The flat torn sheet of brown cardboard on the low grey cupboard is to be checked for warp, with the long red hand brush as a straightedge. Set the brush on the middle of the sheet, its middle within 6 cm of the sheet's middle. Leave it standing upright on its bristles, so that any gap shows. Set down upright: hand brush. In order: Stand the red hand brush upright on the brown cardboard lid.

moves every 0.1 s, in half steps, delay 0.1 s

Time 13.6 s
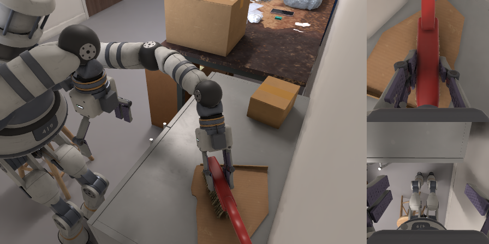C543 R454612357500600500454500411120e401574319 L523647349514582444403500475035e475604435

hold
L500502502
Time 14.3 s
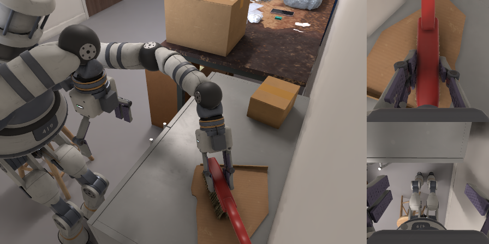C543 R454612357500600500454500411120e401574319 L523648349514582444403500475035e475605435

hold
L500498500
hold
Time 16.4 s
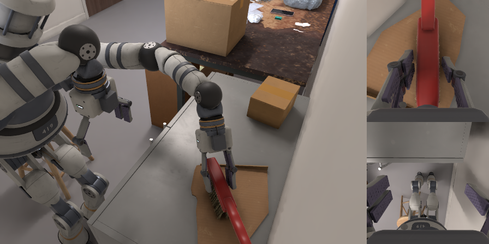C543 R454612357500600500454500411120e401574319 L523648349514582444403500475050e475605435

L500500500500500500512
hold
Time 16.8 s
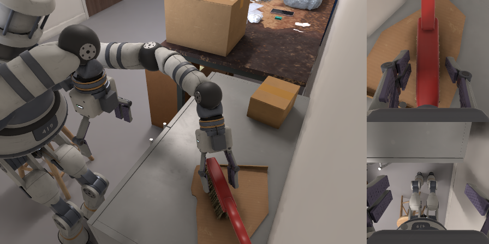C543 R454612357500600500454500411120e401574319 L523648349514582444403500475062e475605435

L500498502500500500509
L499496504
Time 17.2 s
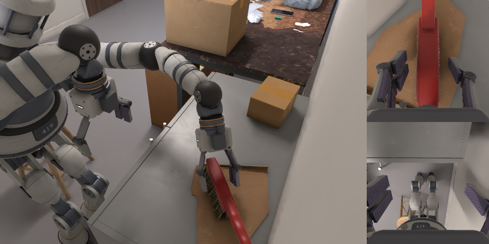C543 R454612357500600500454500411120e401574319 L523647349514582444403500475075e475604436

L498472516500500500507
L495466522
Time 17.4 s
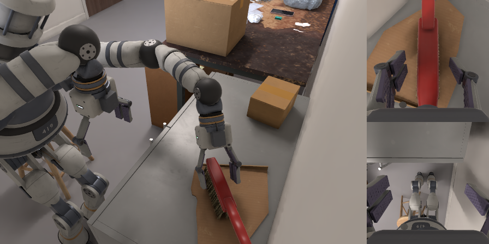C543 R454612357500600500454500411120e401574319 L523645351514582444403500475081e475603438

L494462525500500500507
L494460527
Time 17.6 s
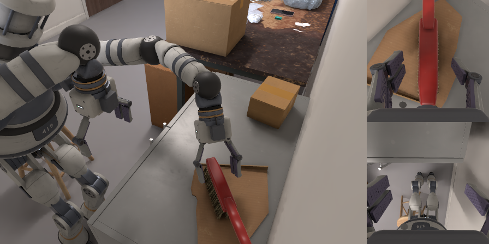C543 R454612357500600500454500411120e401574319 L522641353515582444403500475088e475600441

L492460527502502500507
L492460527
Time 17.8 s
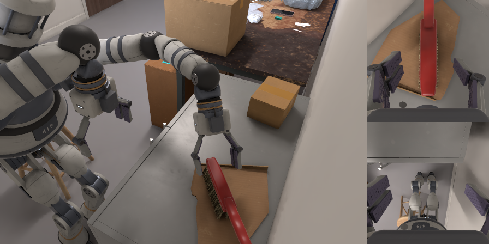C543 R454612357500600500454500411120e401574319 L521637356515582445403500475094e475598444

L492460527500500500507
L494462529
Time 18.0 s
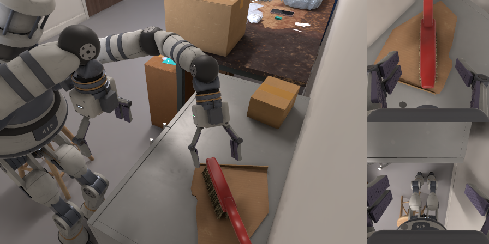C543 R454612357500600500454500411120e401574319 L520633359515582445403500475100e475596447

L494460527500500502508
L494458527
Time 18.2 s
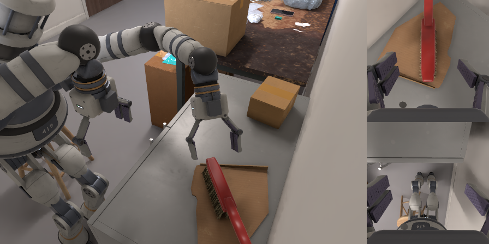C543 R454612357500600500454500411120e401574319 L520629362515582444403500475107e475594449

L494458527500502500507e500488518
L494458527
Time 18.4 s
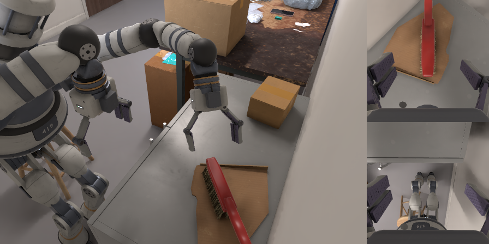C543 R454612357500600500454500411120e401574319 L519625364514582444403500475114e474592452

L494464525500500500505
L495470522
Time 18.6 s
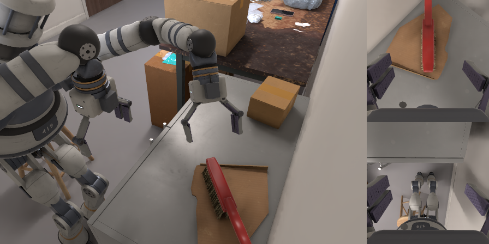C543 R454612357500600500454500411120e401574319 L518621367515582444403500475118e474591454

L496478514
L499486510
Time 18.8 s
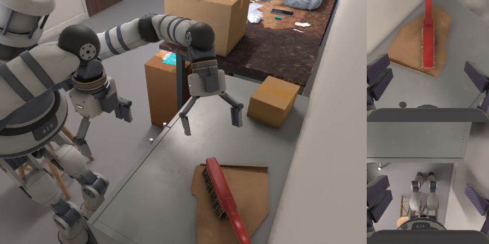C543 R454612357500600500454500411120e401574319 L518618369515582444403500475119e473590455

L501492506
hold
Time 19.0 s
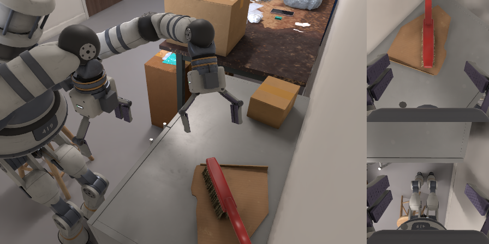C543 R454612357500600500454500411120e401574319 L518617369515582444403500475119e473589455

hold
hold
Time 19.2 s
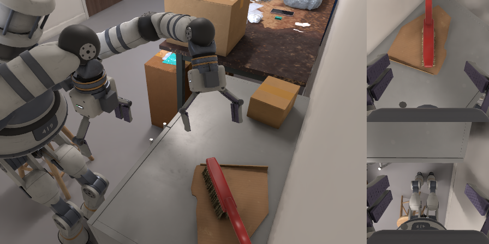C543 R454612357500600500454500411120e401574319 L518617370514582444403500475119e473589455

hold
hold
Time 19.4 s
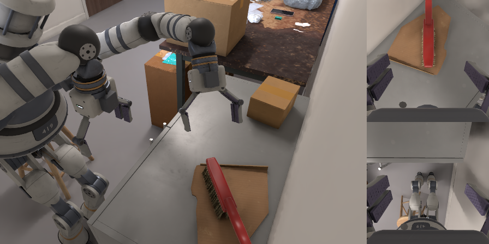C543 R454612357500600500454500411120e401574319 L518617370514582444403500475119e473589455

hold
hold
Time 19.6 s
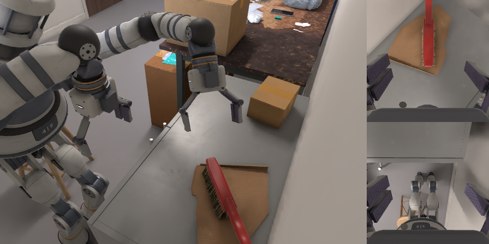C543 R454612357500600500454500411120e401574319 L518617370514582444403500475119e473589455

hold
hold
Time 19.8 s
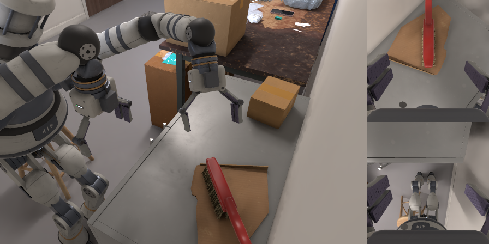C543 R454612357500600500454500411120e401574319 L518617370514582444403500475119e473589455

done
